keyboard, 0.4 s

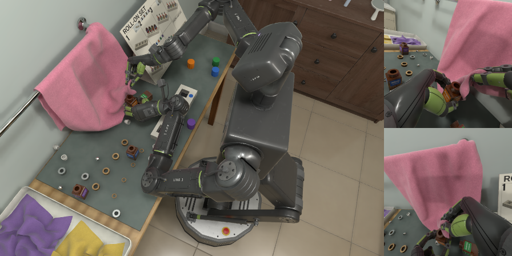R -190 843 673, -39 71 -58, -83 0 56, 0, tips 16 36 126, 25 50 126, 6 48 125, -10 43 56, -22 42 51. L -190 936 638, -55 53 64, 76 0 65, 32, tips 20 -21 124, 25 -70 126, 7 -67 125, -10 -43 56, -22 -41 51. Base. Camera 1836, 5 87 49, 100 -6 0

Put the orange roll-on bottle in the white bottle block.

R> d1 r4 L> x14
